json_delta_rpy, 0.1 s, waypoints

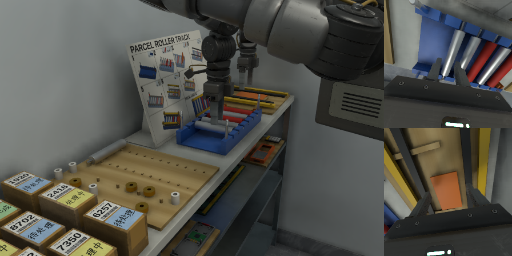R 662 -293 880, -1 0 -100, 29 -96 0, 84. L 455 124 893, 1 -1 -100, 36 -93 2, 32. Camera -162 825 1247, 66 -64 -38, -70 -72 0

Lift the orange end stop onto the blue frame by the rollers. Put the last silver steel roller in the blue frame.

{"right": {"position": {"x": -0.5, "y": 0.0, "z": 0.4}, "rotation": {"roll": -0.1, "pitch": 0.0, "yaw": 0.0}}, "left": {"position": {"x": -10.9, "y": 15.1, "z": 12.3}, "rotation": {"roll": -1.3, "pitch": -0.2, "yaw": 8.9}, "grip": 0.38}}
